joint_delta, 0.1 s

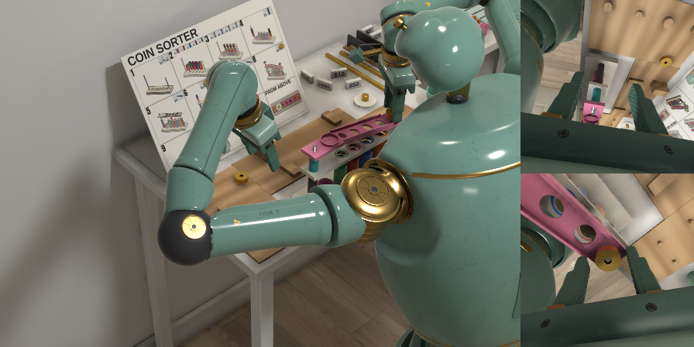R joints 124 36 -86 130 -104 111 -2, 371 -111 151, -3 0 -100, 87 -49 -3, 45. L joints 128 76 -80 130 162 -113 9, 373 250 211, 1 -34 -94, 100 0 0, 55. Torso joints 184. Base. Camera -605 1068 1241, 59 -49 -64, -64 -77 0

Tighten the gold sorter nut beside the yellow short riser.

R500500500499500500500500 B500500500
